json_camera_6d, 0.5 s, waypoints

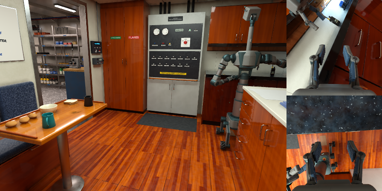R 1649 -393 2581, 11 83 55, 94 8 -32, 64. L 1472 -282 2546, 95 -17 26, 22 96 -17, 45. Base. Camera 1270, 0 -97 -25
{"right": {"position": [1.649, -0.393, 2.581], "rotation": [0.309, -0.550, 0.776, 0.945, 0.083, -0.317], "gripper": 0.064}, "left": {"position": [1.472, -0.282, 2.546], "rotation": [0.226, -0.219, -0.949, 0.217, 0.961, -0.170], "gripper": 0.045}, "base": [0.000, 0.000, 0.000]}

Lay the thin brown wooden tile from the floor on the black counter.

{"right": {"position": [1.650, -0.393, 2.581], "rotation": [0.309, -0.550, 0.776, 0.945, 0.083, -0.317], "gripper": 0.064}, "left": {"position": [1.460, -0.273, 2.585], "rotation": [0.039, -0.791, -0.610, 0.433, 0.564, -0.703], "gripper": 0.045}, "base": [0.000, 0.000, -0.001]}
